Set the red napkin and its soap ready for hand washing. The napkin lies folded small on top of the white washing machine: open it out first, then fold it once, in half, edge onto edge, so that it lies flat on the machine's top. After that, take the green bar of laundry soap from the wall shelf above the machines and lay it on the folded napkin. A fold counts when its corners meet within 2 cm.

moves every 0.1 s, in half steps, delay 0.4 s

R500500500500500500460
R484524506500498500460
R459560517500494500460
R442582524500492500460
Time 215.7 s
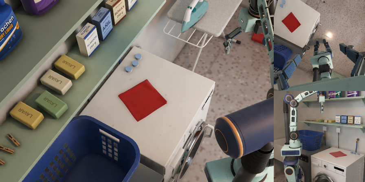C556 R590746464500600500597500524138e600718386

R437588525500492500460
R439588524500492500460
R439588524501492502460
R439588524501492502500
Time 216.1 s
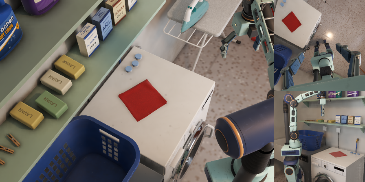C556 R584755466500600500596500526112e600718386

R439588524501492502500
R437590525501492502500
R437590525501492502500
R439588524501492502500e472508538
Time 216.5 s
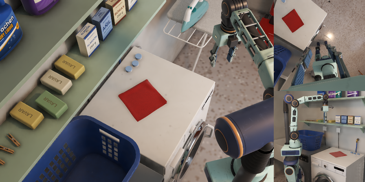C556 R571774471501600500595500532054e599718388

R439588524501492502500
R436588524501490502500
R440586526501492502500
R437590525501492502500
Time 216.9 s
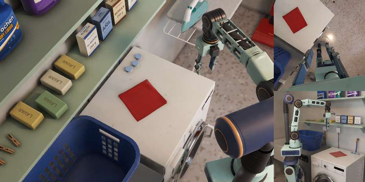C556 R558794476501600499593500538050e595719395

R437590525501492502500
R437590525501492502500
R437588525501492502500
R437588525501492502500
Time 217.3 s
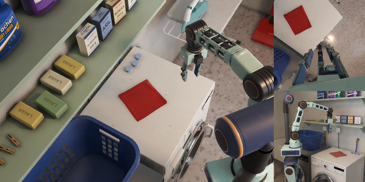C556 R544813481501600499590500544050e588722406

R439588527501492502500
R439588527501492502500
R439588527501492502500
R439584527503492503500
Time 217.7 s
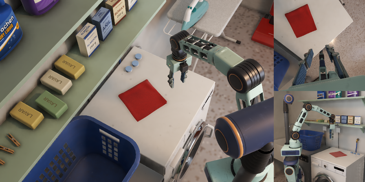C556 R529835487501600499587500550050e575730421

R440584528503492503500
R446576529
R448570529501498502500
R453562528
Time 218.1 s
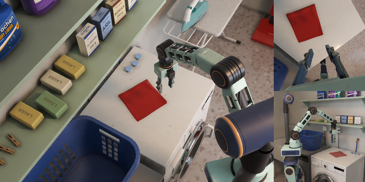C556 R516854492501600499584500555050e564742432

R455562528
R454562529
R452562531
R454560529
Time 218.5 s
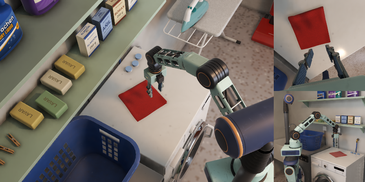C556 R506868497501600499582500557050e557753439

R455560531
R467546523
R485522510
hold
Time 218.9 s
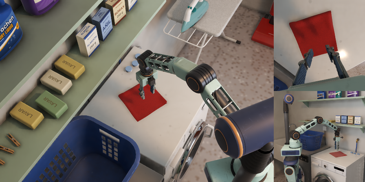C556 R496881503501600499582500557050e549768445

hold
hold
hold
R495526507
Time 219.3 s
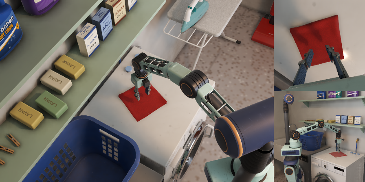C556 R490889507500600500582500557050e544782448

R492550512500502500500
R494542508
hold
hold
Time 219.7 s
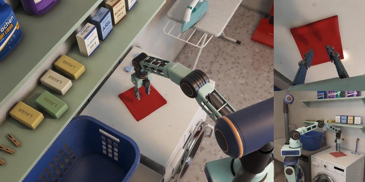C556 R490889507500600500582500557050e545782448

hold
hold
R498502501
R498504501
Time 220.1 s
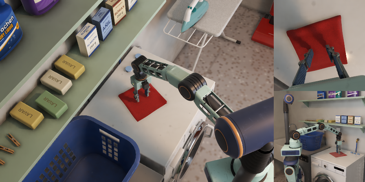C556 R489896508500600500583500556050e543789450

R500506500498498501500
R501508502
R501508502
R500508500
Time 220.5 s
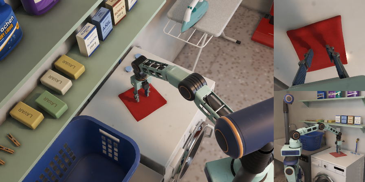C556 R489896508500600500583500556050e543789449

R500508500
R500508500
R500508500
R500508500
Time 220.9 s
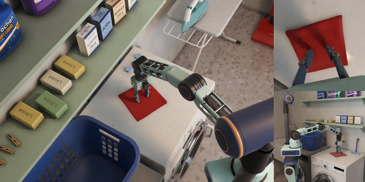C556 R489898509500600499582501557050e543790450

R500500500
hold
hold
hold
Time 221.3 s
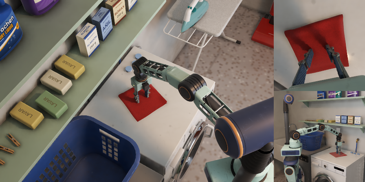C556 R489899508500600500582501557050e543791450

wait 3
R502502496
R515502471500492500500
R531502441500484500500
R541502425500482500500
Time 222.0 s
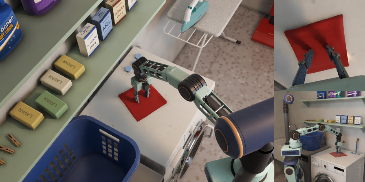C556 R489899508500600500582501557050e543791450

R541502425500482500500
R541502428499482498500
R542502426499482498500
R541504428499482498500
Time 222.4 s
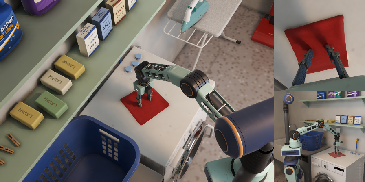C556 R495899498499600500577500564050e545778447

R541504428499482498500
R542504426497482500500
R539500432496484498500
R526480459497490497500
